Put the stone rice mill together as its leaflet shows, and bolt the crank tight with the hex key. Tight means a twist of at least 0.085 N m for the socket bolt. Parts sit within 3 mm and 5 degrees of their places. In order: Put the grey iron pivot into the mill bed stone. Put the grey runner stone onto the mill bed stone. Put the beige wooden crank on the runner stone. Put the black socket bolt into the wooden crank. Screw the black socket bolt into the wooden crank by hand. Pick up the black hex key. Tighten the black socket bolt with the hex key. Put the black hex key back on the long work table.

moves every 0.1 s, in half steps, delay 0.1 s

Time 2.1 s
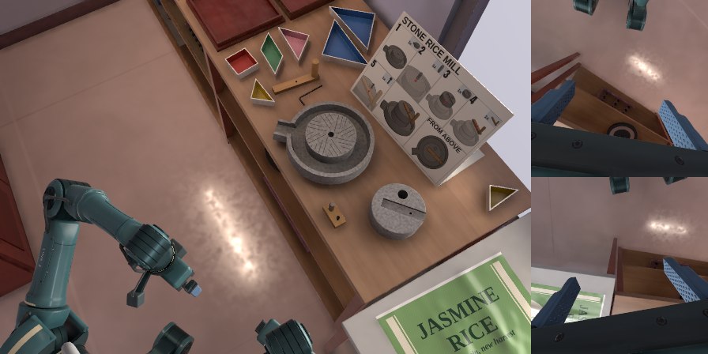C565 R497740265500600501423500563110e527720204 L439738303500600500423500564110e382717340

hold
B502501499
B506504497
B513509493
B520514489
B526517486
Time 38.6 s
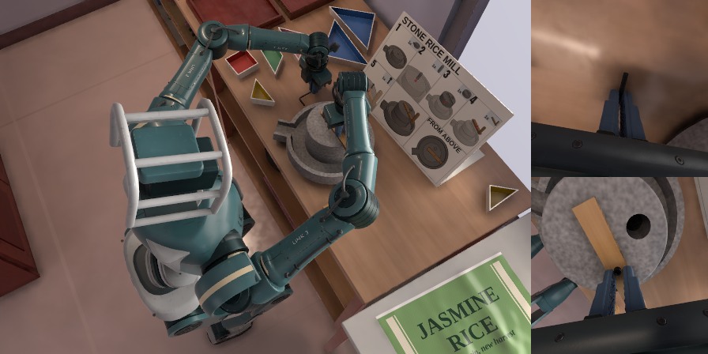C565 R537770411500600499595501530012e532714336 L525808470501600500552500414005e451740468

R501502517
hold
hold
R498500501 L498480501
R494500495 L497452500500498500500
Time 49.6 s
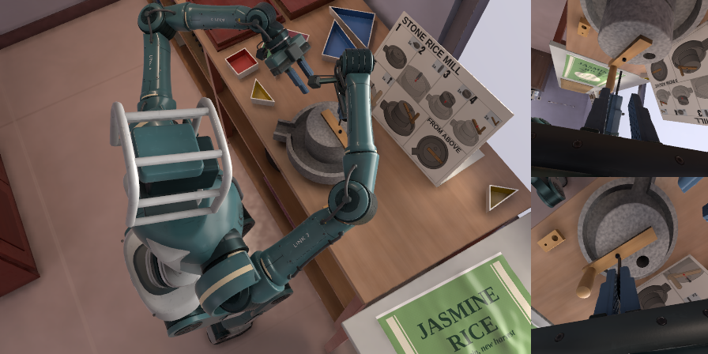C565 R535744409494599513480486597004e536712326 L518740423553561441575500567026e420724472

R463442478575464525500 L523452447504536505500
R465450481569470520500 L521470451501528502500
R479472489543482513500 L520498460500516500500
R492490496516492505500 L519522465
L518532468
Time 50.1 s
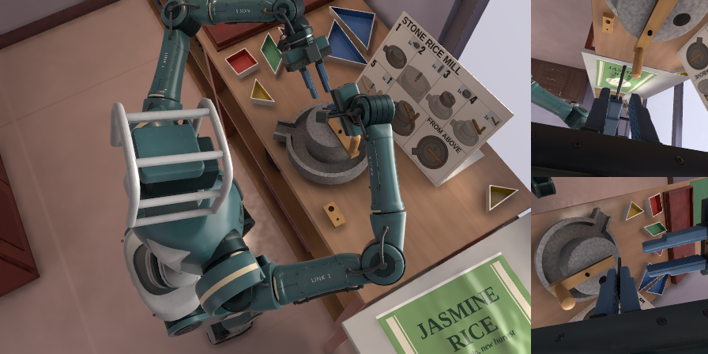C565 R527733404470577557465436568004e547723305 L524733410535564432589500546026e435720468

L515530471500500500474
L510516480
L504506495
hold
hold
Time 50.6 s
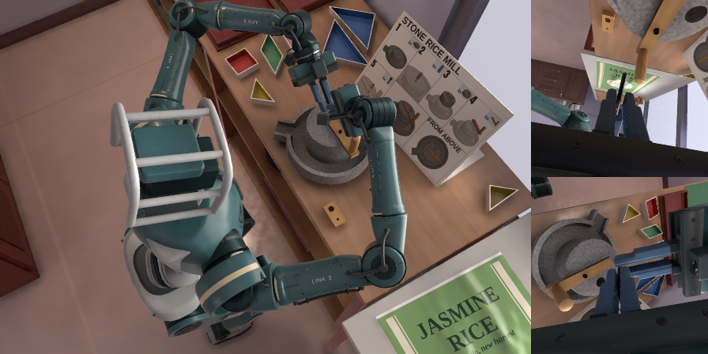C565 R527733405469576557464436568004e547723306 L527738405535564432589500546006e438720468

L500500500
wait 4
L500500503
hold
hold
hold
R499500498500500500519
hold
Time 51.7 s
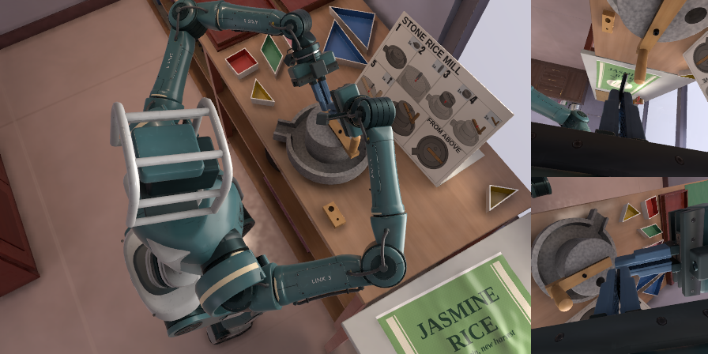C565 R527733405470576557464436568009e547723305 L527738406535564432589500546005e438720468

L500500500
hold
hold
hold
R505492494
R511476481e497486490
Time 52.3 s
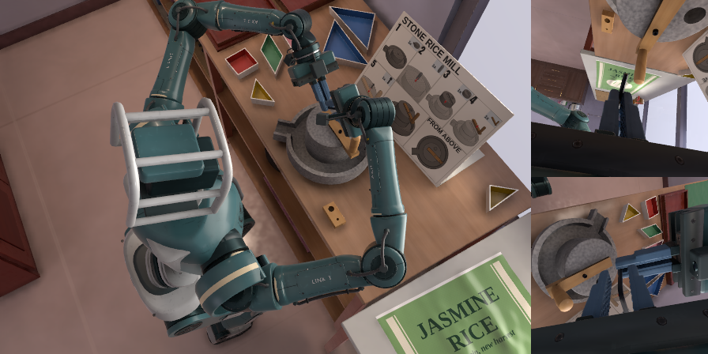C565 R527732404470577557464436568023e547723305 L527738406535564432589500546005e438720468

R515460471e495480481
R519452465e495480481
R525452458493500498500e492474486 L500510513508504497500
R530460447480500490500 L498526534521516491500
R530472441467500483500 L498544562535530486500
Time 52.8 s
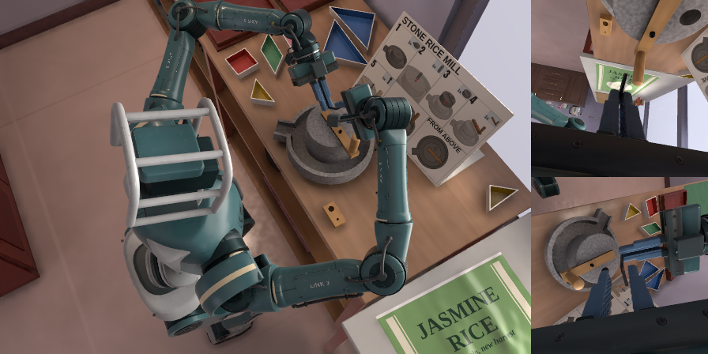C565 R533721393472581552463441572023e544716301 L526741409534568435591494541005e438721468

R530488441456498476500 L497562588548544481500
R524498456461500479500 L496574604555554480500
R511500479479500489500 L494578610558560483500
R505502494 L495578612556564487500
L496580609552566493500e519508495
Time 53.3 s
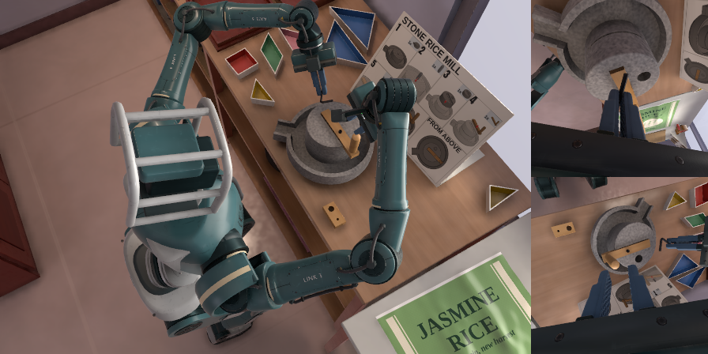C565 R538719384484594530456466583023e540708305 L526759436521589459594471484005e441725469

L496584606549566498500
L495586602546564500500
L496590594541560504500
L496594586535556506500
L496586571528546506500
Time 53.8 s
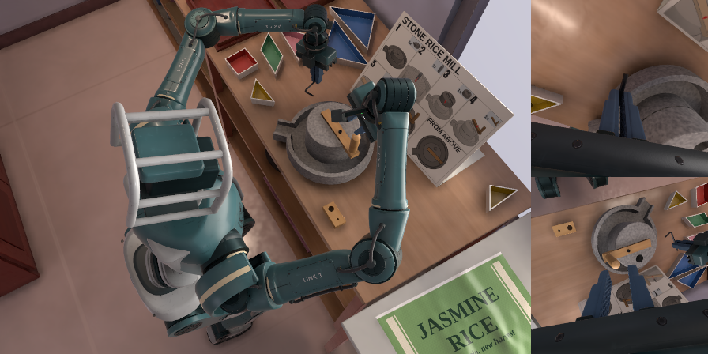C565 R538719384484594530456466583023e540709305 L525783462505599489567489427005e447730468

L499570548519532505500
L499556528511520504500
L501550517507512502500
L500548510504508502500
L499546506503504500500
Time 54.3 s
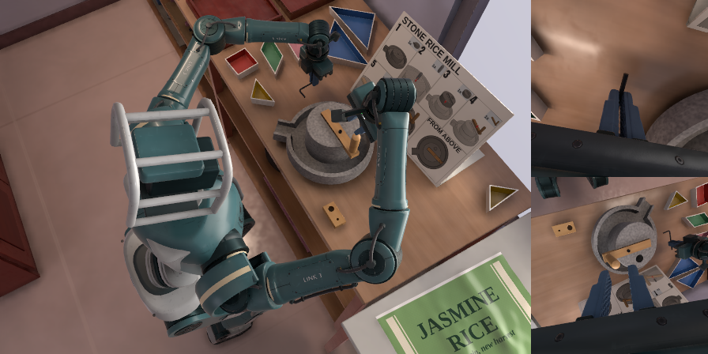C565 R538719384484594530456466583023e540709305 L525799470500600500552500415005e450737468

L500546503
L498546501
L500534500500500500500
L500516500
hold
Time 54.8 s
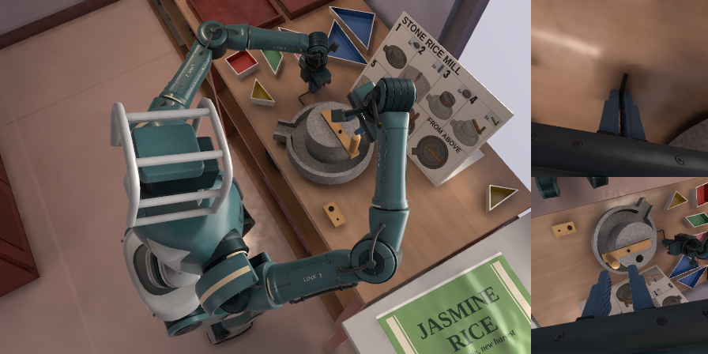C565 R538719384484594530456466583023e540709305 L525808471500600500552500414005e450741468

hold
hold
L500502500500500500517
hold
hold
hold
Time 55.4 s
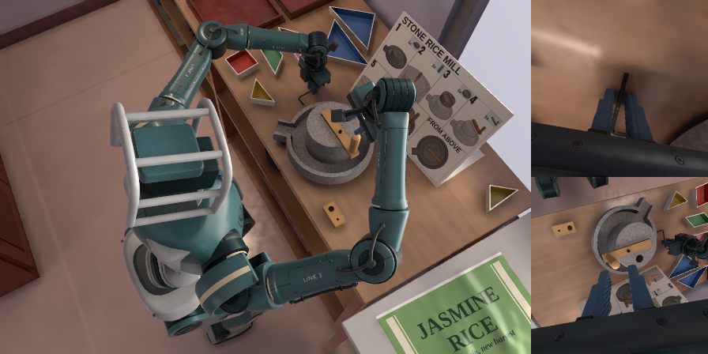C565 R538719384484594530456466583023e540709305 L525808471500600500552500414021e450741468

hold
hold
L503490498
L502466496
L499440498e494468499
L493428498e490464500
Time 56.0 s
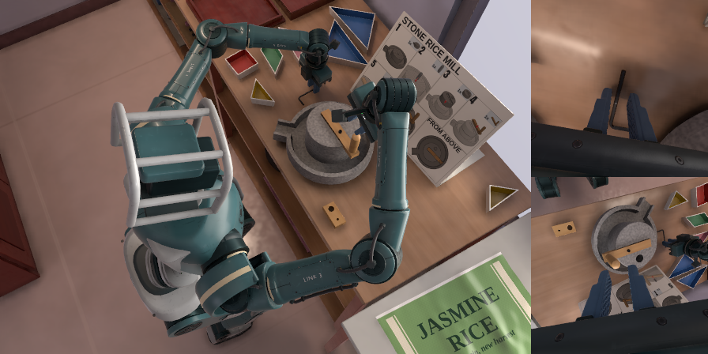C565 R538719384484594530456466583023e540709305 L525802470500600500552500414022e449737468

L488428494e486464501
L483434491
L485450494
L494478495
hold
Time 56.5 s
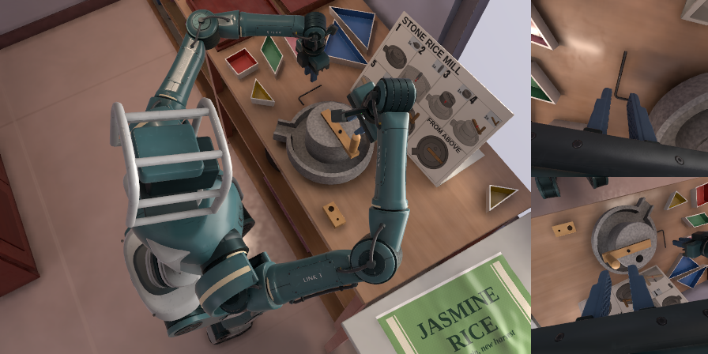C565 R538719384484594530456466583023e540709305 L522787469500600500552500414022e446731468

hold
hold
hold
hold
hold
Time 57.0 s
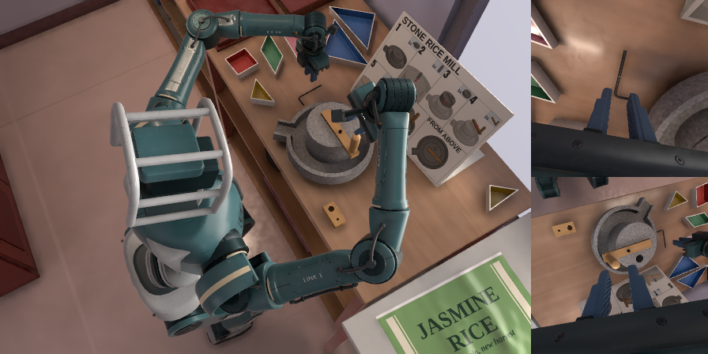C565 R538719384484594530456466583023e540709305 L522787469500600500552500414022e446731468

hold
hold
hold
hold
hold
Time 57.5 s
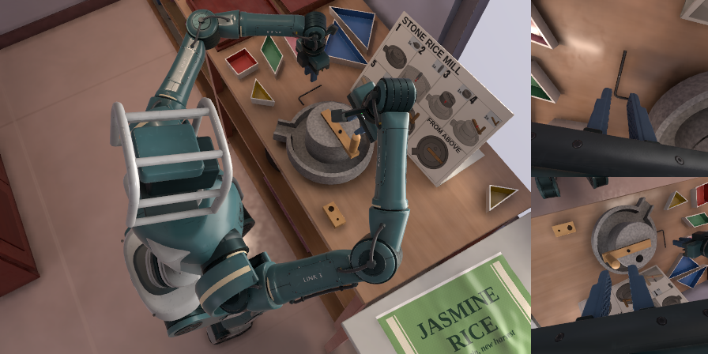C565 R538719384484594530456466583023e540709305 L522787469500600500552500414022e446731468

done
